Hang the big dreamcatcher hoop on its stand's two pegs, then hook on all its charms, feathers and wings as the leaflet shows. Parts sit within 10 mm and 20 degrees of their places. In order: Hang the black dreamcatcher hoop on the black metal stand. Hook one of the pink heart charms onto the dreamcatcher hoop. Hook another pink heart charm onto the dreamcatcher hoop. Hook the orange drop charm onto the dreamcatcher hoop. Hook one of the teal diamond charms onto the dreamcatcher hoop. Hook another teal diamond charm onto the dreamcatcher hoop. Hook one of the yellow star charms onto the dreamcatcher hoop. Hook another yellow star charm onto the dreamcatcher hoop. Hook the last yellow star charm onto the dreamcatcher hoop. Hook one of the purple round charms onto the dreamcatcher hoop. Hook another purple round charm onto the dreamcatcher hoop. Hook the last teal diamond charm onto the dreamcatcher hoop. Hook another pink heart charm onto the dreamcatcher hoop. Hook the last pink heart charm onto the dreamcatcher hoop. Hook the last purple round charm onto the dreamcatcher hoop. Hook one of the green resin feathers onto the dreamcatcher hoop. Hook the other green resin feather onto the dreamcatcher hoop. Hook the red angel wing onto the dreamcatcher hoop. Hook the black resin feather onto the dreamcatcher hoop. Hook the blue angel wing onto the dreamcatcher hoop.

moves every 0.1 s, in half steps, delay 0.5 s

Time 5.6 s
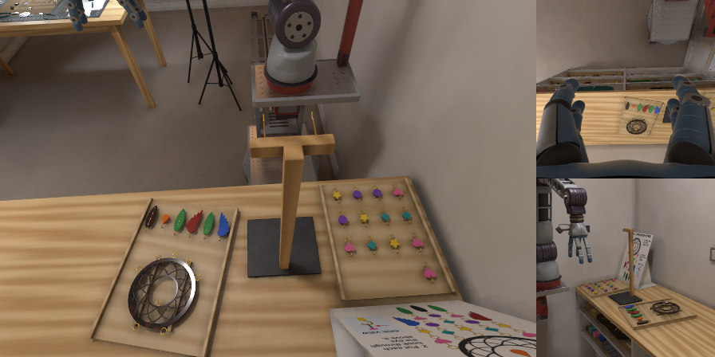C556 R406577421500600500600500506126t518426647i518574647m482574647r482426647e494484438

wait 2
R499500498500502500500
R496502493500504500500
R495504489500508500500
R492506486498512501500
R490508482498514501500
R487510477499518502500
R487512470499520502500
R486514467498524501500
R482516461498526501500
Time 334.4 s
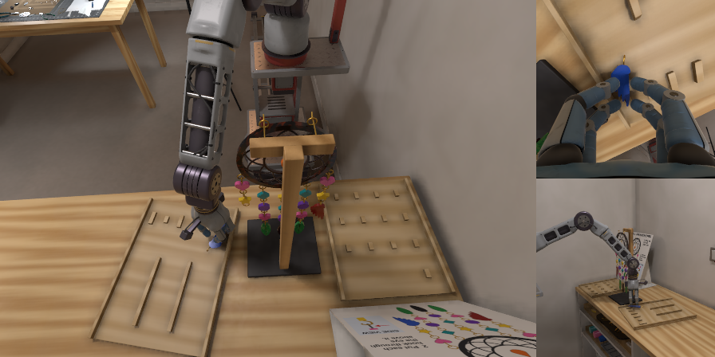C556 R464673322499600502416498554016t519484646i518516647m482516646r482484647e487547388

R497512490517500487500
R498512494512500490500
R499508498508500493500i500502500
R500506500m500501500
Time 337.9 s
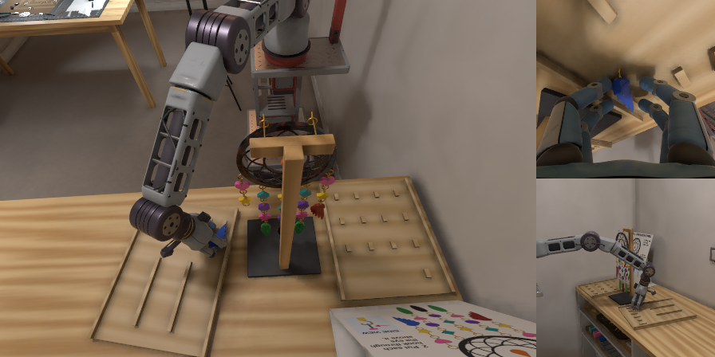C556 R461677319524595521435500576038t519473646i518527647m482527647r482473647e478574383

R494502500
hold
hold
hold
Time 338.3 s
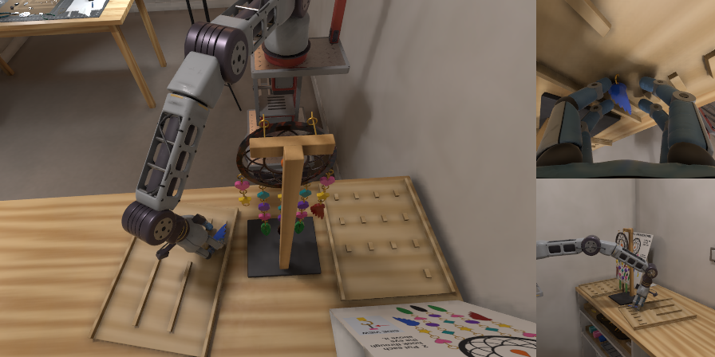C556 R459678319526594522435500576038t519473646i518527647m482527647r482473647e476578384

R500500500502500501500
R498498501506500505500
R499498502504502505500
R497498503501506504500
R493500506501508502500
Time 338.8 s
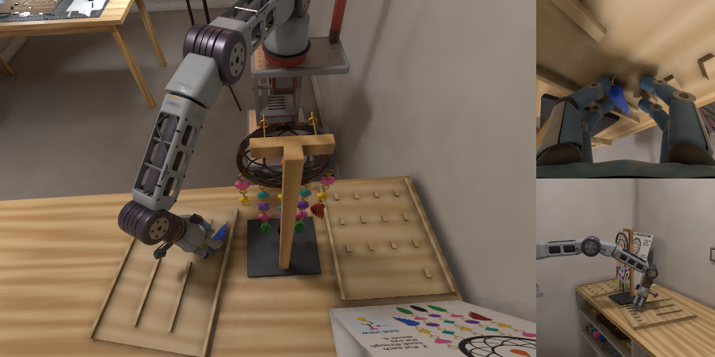C556 R458678319527594522436500577038t519473646i518527647m482527647r482473647e475579384

R494500508500510500500
R495498510498510501500
R494498508499510502500
R496500507501510502500
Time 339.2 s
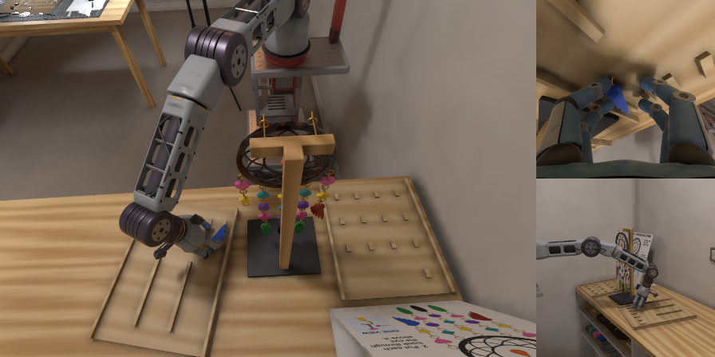C556 R458678320525594524437497578038t519473646i518527647m482527647r482473647e476579384

R496500507500510500500
R496498507498508501500
R496500507499508502500
R498502507499506502500
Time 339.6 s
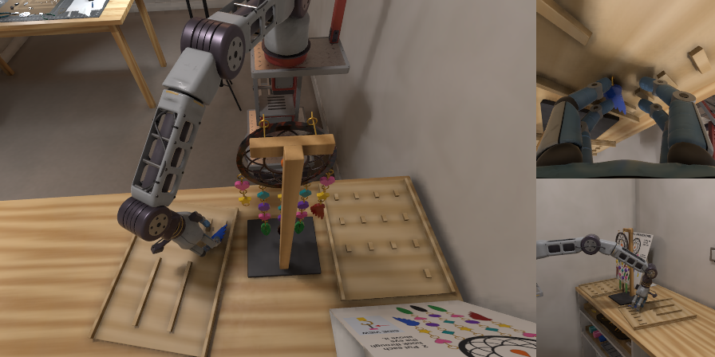C556 R456678321525594521443497582038t519473646i518527647m482527647r482473647e475575385

R497500505500506500500
R499498502
hold
hold
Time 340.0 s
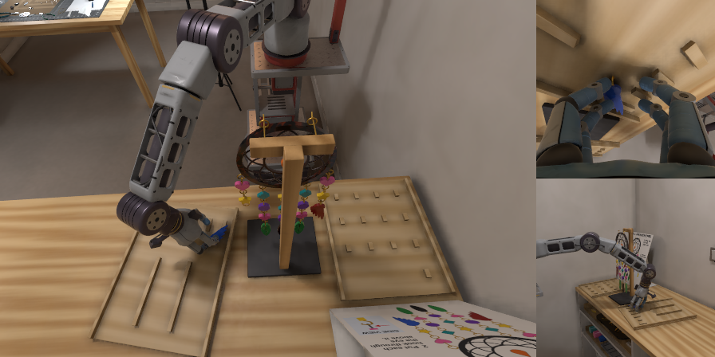C556 R456678323526595519448497585038t519473646i518527647m482527647r482473647e474572385

hold
hold
R501498496505498503500
R504496493507498504500r500501500
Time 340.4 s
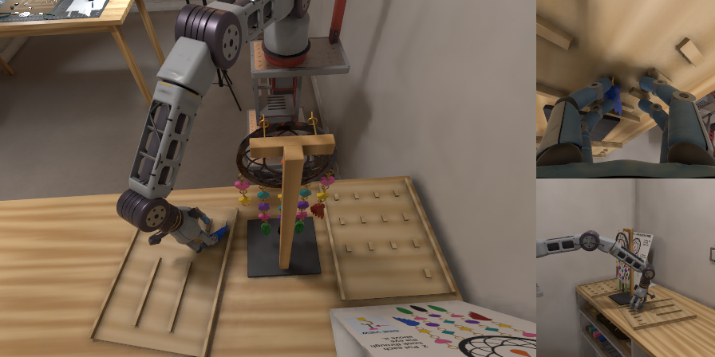C556 R455678324526595519451497587038t519473646i518527647m482527647r482473647e473570386

R507496489506498505500t500504499i500494499m500494499r500506499
R508498491503498503500t500501500i500499500m500499500r500501500
R508498491503496503500t500501500i500498500m500498500r500502500
R510500493503496503500i500501500m500501500r500499500
R510498493502498506500r500499500
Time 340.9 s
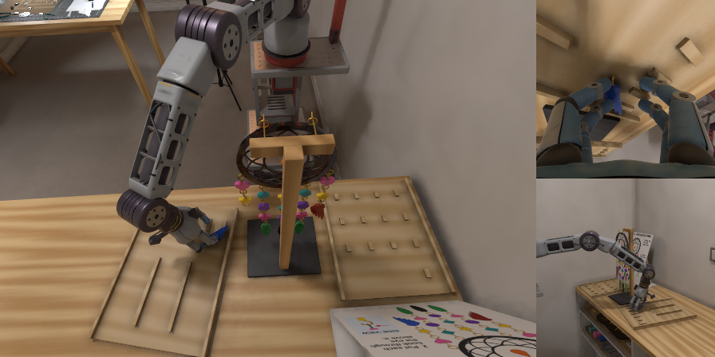C556 R455677323525595521450494586038t519473646i518527647m482527647r482473647e474572385

R512500497500498506500
R512500497496498507500
R512502498491498513500
R513504502489500520500
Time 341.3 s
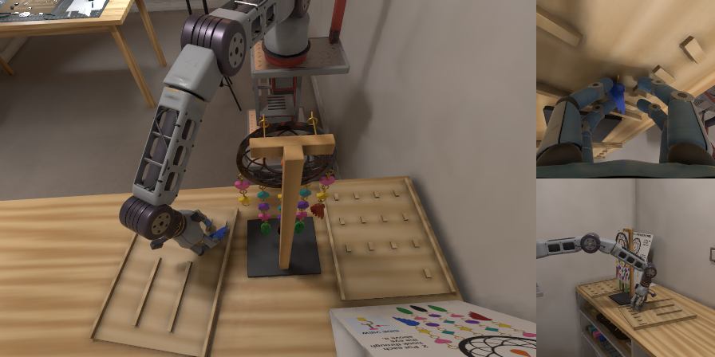C556 R457677321522595524448491585034t519475646i518525646m482525646r482476646e476575384

R512502505488500522500
R509504503488500522500
R507504502487500520500
R505504503491500517500
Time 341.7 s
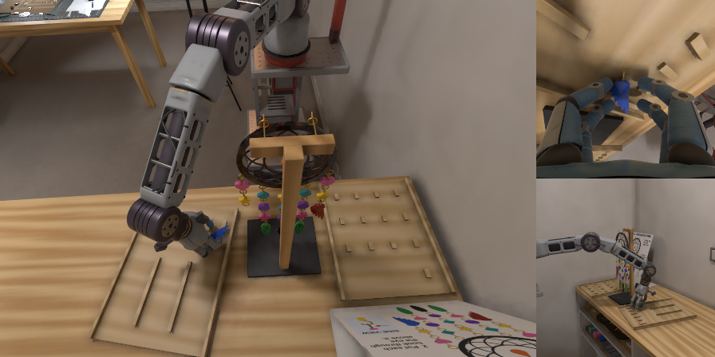C556 R459677320517596523448489585034t519475646i518525646m482525646r482475646e479570383

R503502503493500511500
hold
hold
hold
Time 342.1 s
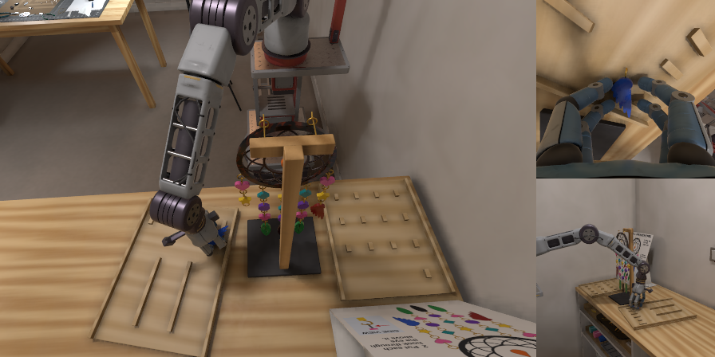C556 R461678321502599514449489585034t519475646i518525646m482525646r482475646e485559384

hold
R500502500501498502500
hold
R501502502499496502500
